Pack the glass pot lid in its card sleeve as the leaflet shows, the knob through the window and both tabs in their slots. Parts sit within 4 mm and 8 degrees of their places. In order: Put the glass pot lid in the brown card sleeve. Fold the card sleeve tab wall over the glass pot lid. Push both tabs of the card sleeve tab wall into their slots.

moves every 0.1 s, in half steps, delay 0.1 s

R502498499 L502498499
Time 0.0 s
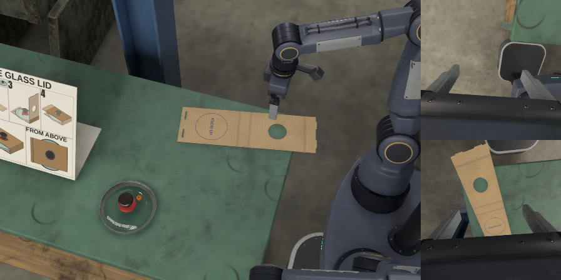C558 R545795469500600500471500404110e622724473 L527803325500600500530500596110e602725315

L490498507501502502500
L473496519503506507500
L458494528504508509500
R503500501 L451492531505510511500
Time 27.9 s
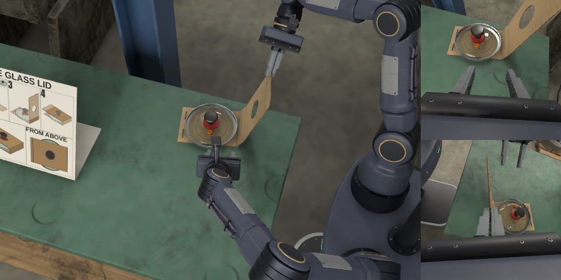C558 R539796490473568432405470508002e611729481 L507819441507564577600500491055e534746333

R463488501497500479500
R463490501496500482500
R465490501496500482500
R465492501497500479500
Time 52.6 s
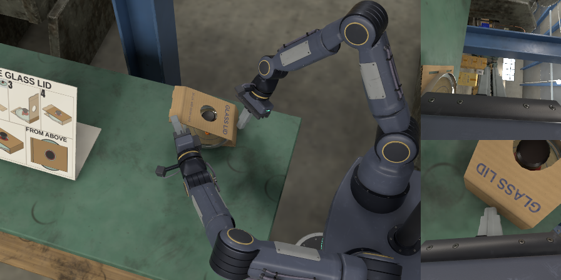C558 R521846480462588472442501581000e592734479 L472821472466501594497400500002e514779353

R515500495506518489500
R512498497507518486500
R508498499507518486500
R504498498507520486500
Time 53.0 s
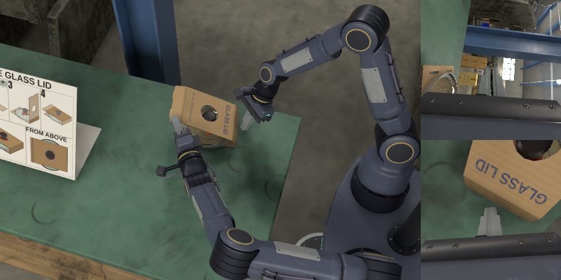C558 R524846479467593481453502588000e591731472 L472821472467501594497400500002e514779354

R502500499509520485500
R499500498507518486500
R499500498507518486500
R498500501506516489500
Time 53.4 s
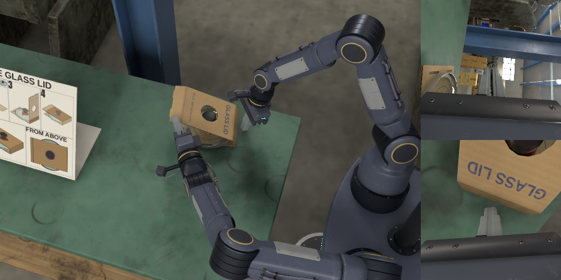C558 R524846479476596490466502594000e586731463 L472821472467501594497400500002e514779354

R497502499504514489500e478508477
R497502499505512491500
hold
hold
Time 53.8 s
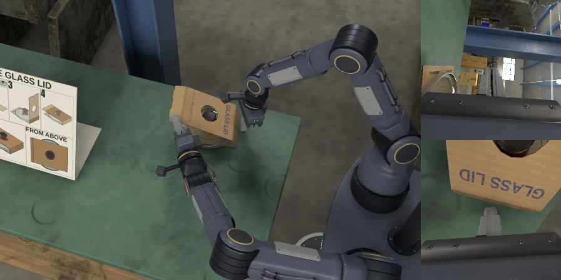C558 R523847479483598496477500597000e582732457 L472821472467501594497400500002e514779354

R504500498500500500500
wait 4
R502500499
hold
hold
hold
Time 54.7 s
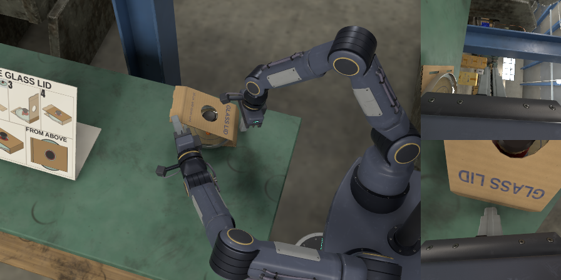C558 R523847479483599496478500597000e581732457 L472821472467501594497400500002e514779353

R497498499
R496498500
R496500500
R496500500
R496498500
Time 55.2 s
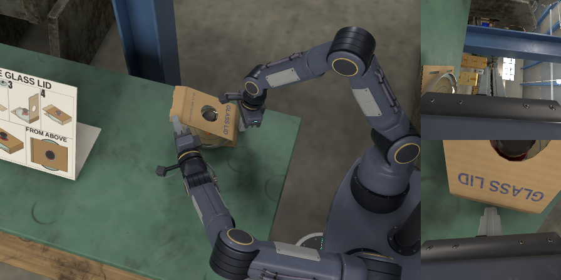C558 R522847479483599496478500597000e581732457 L472821472467501594497400500002e514779353

R496498500
R495498498500500500500
R495498498
R493498499
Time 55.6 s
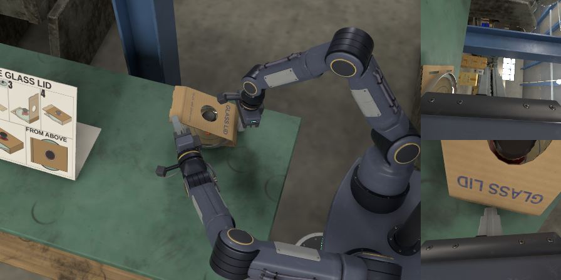C558 R521847479484599496478500598000e580733456 L472821472467501594497400500002e514779353

hold
R496498500
R496498500
hold
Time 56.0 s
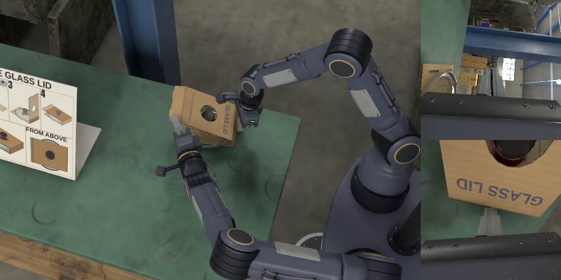C558 R520847479484599496478500598000e579733456 L472821472466501594497400500002e514779353

hold
hold
L504504500500502491500
L504508500499502483500
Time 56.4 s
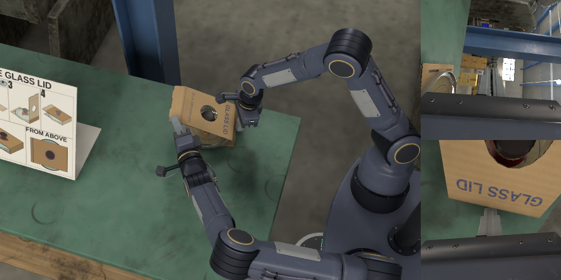C558 R520847479484599496478500598000e579733456 L472821472466501594497400500002e514779354

L504510500498502477500
L504512500496502473500
L504512500496502473500
L504514500496502471500e495514489
